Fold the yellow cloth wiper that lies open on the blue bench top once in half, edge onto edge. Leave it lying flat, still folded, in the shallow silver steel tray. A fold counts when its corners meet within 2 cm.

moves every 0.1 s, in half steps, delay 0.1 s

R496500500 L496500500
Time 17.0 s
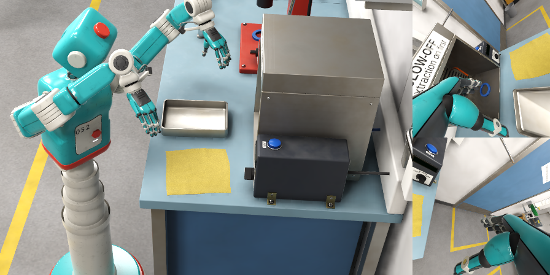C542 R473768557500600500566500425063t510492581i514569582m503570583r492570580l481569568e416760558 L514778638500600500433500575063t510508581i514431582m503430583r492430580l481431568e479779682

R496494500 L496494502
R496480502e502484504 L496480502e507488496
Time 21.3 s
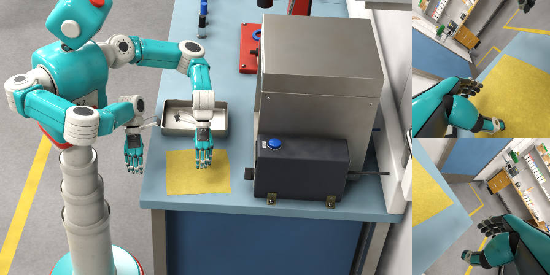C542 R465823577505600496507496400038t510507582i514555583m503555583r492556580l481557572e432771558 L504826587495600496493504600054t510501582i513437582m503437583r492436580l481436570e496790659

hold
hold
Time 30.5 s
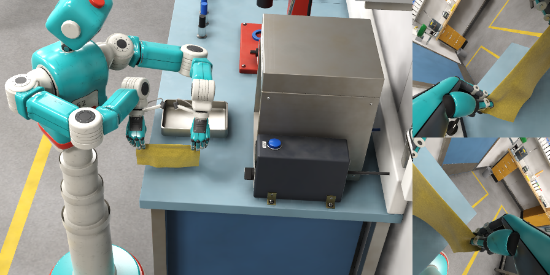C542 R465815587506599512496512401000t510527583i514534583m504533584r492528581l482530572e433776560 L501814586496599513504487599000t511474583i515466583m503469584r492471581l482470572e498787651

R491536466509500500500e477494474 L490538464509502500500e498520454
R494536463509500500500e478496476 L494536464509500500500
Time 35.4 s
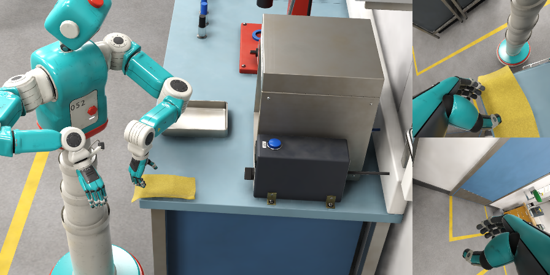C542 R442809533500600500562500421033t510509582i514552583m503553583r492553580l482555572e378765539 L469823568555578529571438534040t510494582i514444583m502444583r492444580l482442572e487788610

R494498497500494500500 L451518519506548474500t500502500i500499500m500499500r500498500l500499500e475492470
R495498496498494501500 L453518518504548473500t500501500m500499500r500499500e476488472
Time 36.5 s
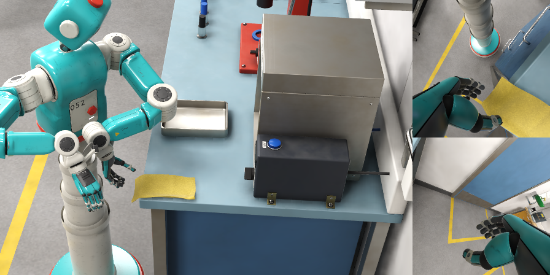C542 R441809530500600500566500425033t510509582i514552583m503553583r492553580l482555572e375766540 L456828572582558495558418497044t510496582i514442583m502442583r492442580l482441572e479787601

R500498504
R503498505 L504500503
hold
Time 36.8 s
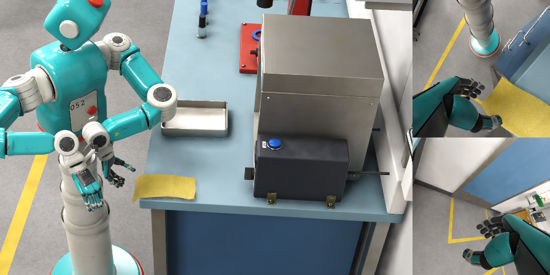C542 R441809530500600500566500425033t510509582i514552583m503553583r492553580l482555572e375765540 L456828572582558495558418497044t510496582i514442583m502442583r492442580l482441572e479787601

hold
hold
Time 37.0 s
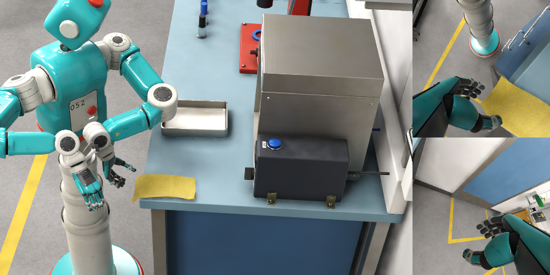C542 R441809530500600500566500425033t510509582i514552583m503553583r492553580l482555572e375765540 L456828572582558495558418497044t510496582i514442583m502442583r492442580l482441572e479787601

L502512504
L504528503
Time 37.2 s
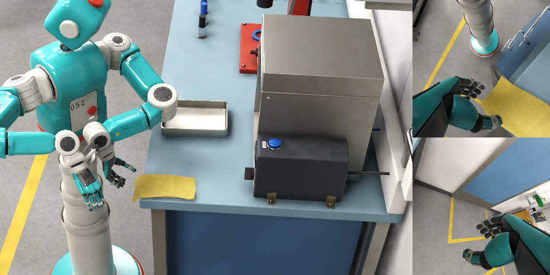C542 R441809530500600500566500425033t510509582i514552583m503553583r492553580l482555572e375765540 L456829572582558495558418497044t510496582i514442583m502442583r492442580l482441572e479787601

L507542501
L510548502
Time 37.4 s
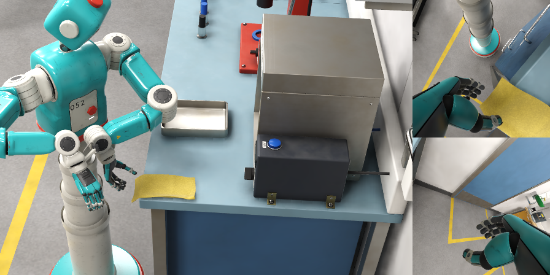C542 R441809530500600500566500425033t510509582i514552583m503553583r492553580l482555572e375765540 L457834572582558495558418497044t510496582i514442583m502442583r492442580l482441572e479789602

L516540500
L523526501
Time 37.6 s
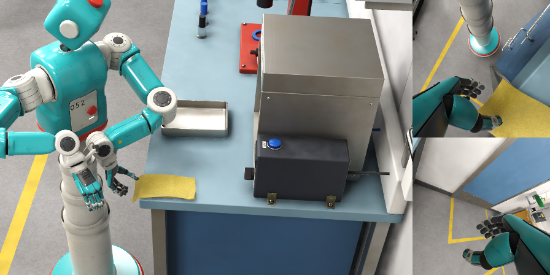C542 R441809530500600500566500425033t510509582i514552583m503553583r492553580l482555572e375765540 L459838572582558495558418497044t510496582i514442583m502442583r492442580l482441572e479791603

L530512502
L535504502r500501500l500501500
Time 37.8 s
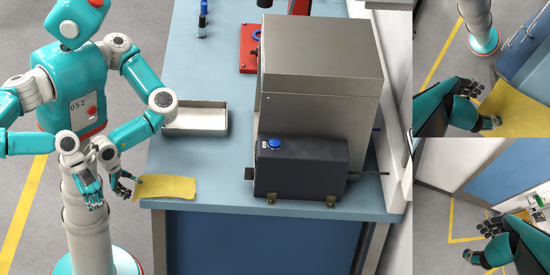C542 R441809530500600500566500425033t510509582i514552583m503553583r492553580l482555572e375765540 L461840572582558495558418497044t510496582i514442583m502442583r492442580l482441572e480792603

L528498501t500494500i500503500m500502500
L517496502t500497500m500503500r500503500l500503500
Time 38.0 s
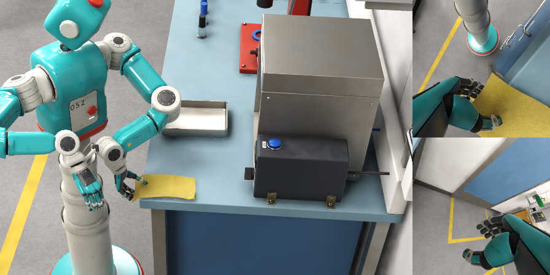C542 R441809530500600500566500425033t510509582i514552583m503553583r492553580l482555572e375765540 L465840571581558495558418497043t510495582i514443583m502442583r492443580l482442572e482791606

Lt500496500m500502500r500506500l500505500
L501496502i500503500m500504500r500504500l500503500
